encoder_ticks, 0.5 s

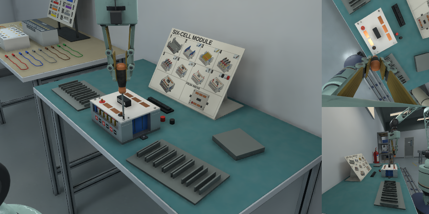R joints 71 6 118 -1 56 -35, 202 -503 266, -1 0 -100, -58 -82 1, 29. Torso joints 10. Camera -680 3 668, 71 -53 -46, -60 -80 0
2854,2119,3386,2041,2686,1646,29,10

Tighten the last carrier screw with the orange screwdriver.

2854,2122,3388,2040,2683,1760,14,10
